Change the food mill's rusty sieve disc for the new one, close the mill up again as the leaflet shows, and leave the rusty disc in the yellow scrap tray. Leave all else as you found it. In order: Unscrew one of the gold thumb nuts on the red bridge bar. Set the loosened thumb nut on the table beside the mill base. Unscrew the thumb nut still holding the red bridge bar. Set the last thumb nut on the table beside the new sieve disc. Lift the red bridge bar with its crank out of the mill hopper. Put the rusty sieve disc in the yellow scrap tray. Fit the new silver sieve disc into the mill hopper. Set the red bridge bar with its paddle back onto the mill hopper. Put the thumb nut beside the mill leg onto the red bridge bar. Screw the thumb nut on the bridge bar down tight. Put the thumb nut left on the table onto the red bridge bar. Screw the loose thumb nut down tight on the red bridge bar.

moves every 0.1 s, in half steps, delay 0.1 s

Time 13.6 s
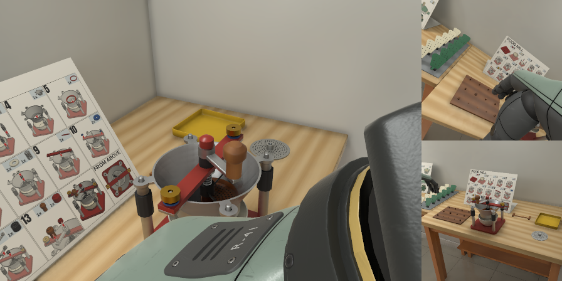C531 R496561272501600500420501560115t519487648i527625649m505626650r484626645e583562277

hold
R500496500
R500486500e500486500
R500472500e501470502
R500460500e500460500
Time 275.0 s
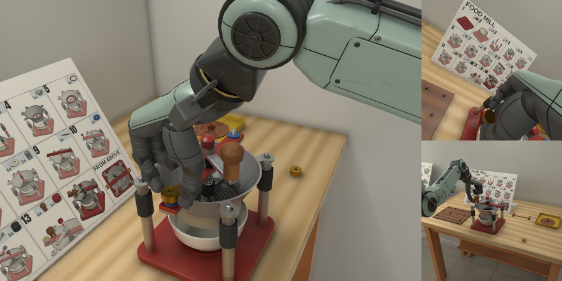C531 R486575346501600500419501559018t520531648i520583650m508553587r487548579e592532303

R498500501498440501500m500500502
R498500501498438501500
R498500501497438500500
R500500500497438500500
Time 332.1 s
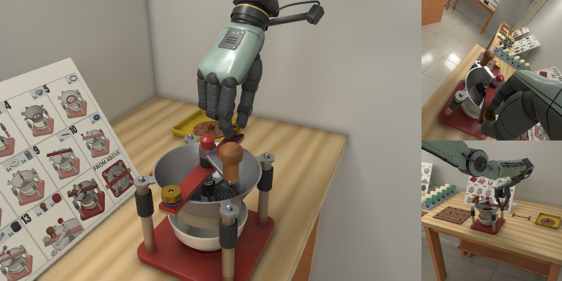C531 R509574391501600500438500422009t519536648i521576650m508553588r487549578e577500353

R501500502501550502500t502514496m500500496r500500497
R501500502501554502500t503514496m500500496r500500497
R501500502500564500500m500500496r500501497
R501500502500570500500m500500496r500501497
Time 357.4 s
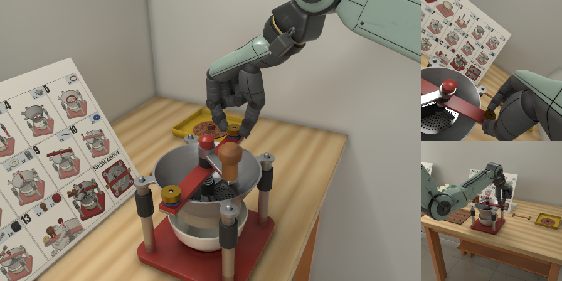C531 R509575390500600499422501563008t517538648i522576650m508554576r487551568e598531320

R501500502502560499500
R500500500502562499500
R500500500502562499500
R501500502502556499500
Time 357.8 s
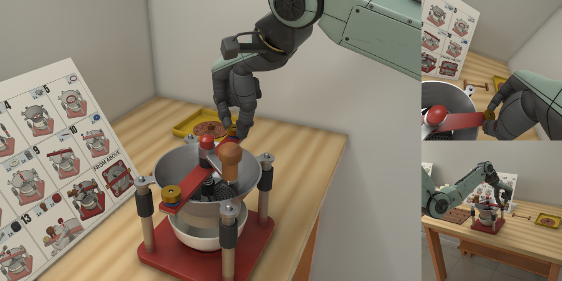C531 R509575390500600499459501591008t517538648i522576650m508554576r487552568e595531316

R501500502500548500500t507515496i500488497
R501500502500530500500
R501500502t509515496
hold
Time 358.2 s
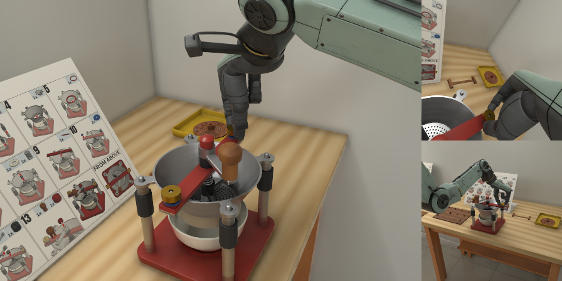C531 R509575390499600499486500599008t516538648i521576650m508554576r487552568e590529316

hold
R501500502499518498500
R501500502499534498500t510516495
R497500500500534500500
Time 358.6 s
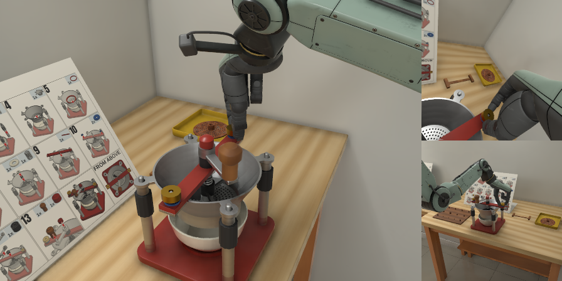C531 R509575391500600499496501600008t519538649i521576650m508554576r487552568e588528316

R494500500500528500500
R494500500500516500500
hold
hold
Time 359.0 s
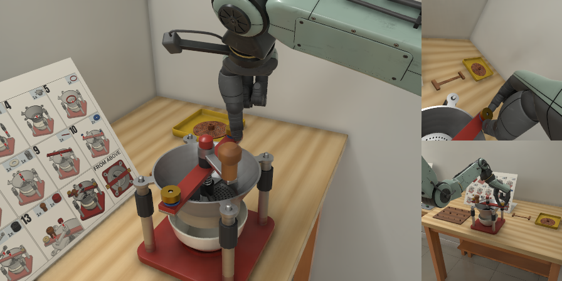C531 R510575390500600500512500599007t518539648i521575650m508554576r487552568e584526317

Rt506511497i501492498
Rt502504499i500497499
Rt500499500i500501500
R493496501
R494476500t501500500i500501500
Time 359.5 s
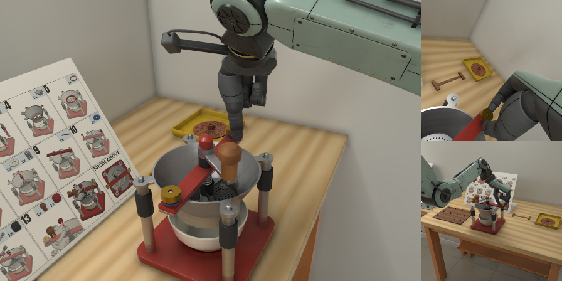C531 R509575390500600500513500599009t517537648i521577650m508554576r487552568e584526317

R502454499t502500500i500501500
R525448502500494500500t501497500i499503500m500500501r500500501
R555452505499486498500t501492500i499507500m500501504r500498505
R583466507499480498500t501489500i499510500m500500506r500499506
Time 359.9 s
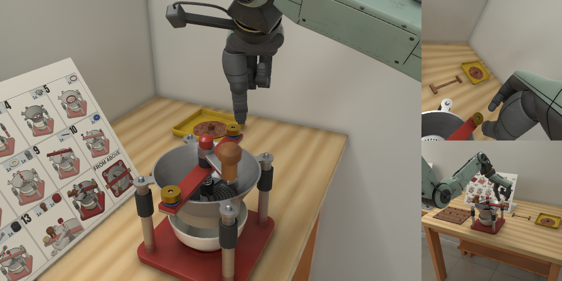C531 R513566391500600500509500600012t518535648i520579650m508554577r487552568e585526317

R600478508500476500500t501489500i499510500m500499509r500499506
R604482507500474500500i500506500r500499506
R603480508499474498500m499499506r500498505
R600482511499474498500m499499504r500498504
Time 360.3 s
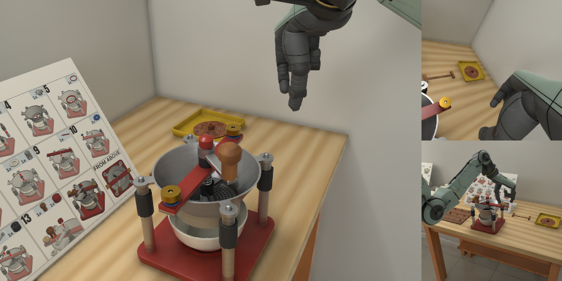C531 R534560392500600500491500600029t519523648i520590650m508553586r487550576e601534313

R600482511500474500500
R604482510500474500500
R607480510499476498500
R602482507499476498500
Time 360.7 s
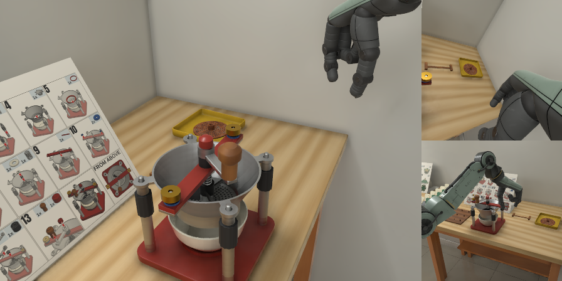C531 R557555395500600500471500596029t519522648i520590650m508552589r487548579e616538307

R592488505499478498500
R569490503500484500500
R544492501500490500500
R520494501
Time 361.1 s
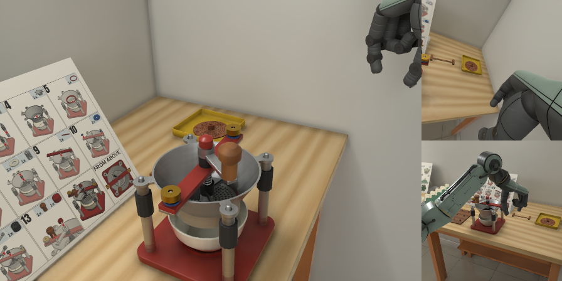C531 R575552396499600500457500590029t519522648i520590650m508552589r487548579e623539303

R504500502500498497500
hold
R500500500
hold
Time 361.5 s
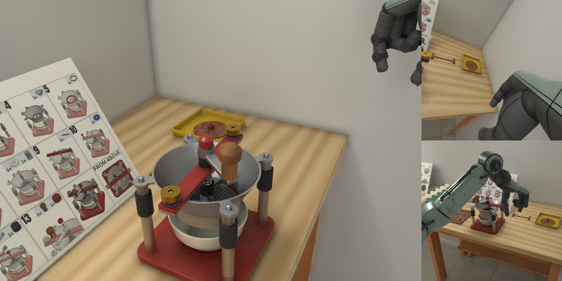C531 R577552396500600500455500590029t519522648i520590650m508552589r487548579e624539303

hold
hold
hold
hold
hold
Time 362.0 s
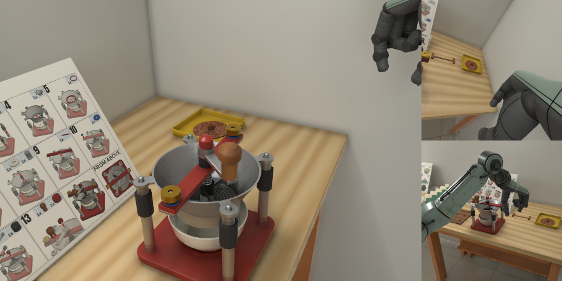C531 R577552396500600500456500590029t519522648i520590650m508552589r487548579e624539303

hold
hold
hold
hold
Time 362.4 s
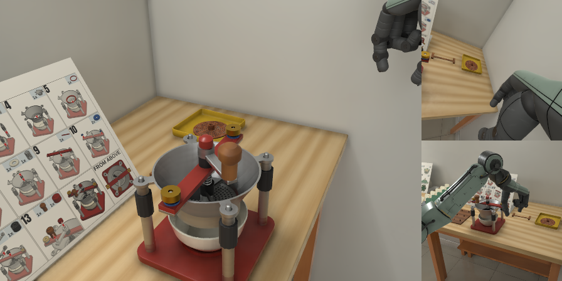C531 R577552396500600500456500590029t519522648i520590650m508552589r487548579e624539303

done
